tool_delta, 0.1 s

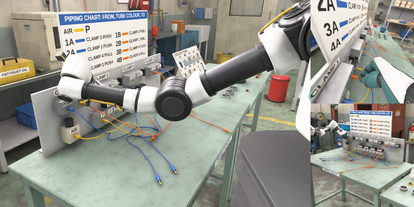R -253 345 840, -37 89 28, 60 0 80, 0, tips 11 46 123, 17 49 125, 7 45 63, -10 41 57, -22 41 51. Base. Camera 528, 0 38 92, 100 -1 0

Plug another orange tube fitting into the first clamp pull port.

R506498504501501500500t508526487i506473485m500500500r499501500l500500500 B500500500
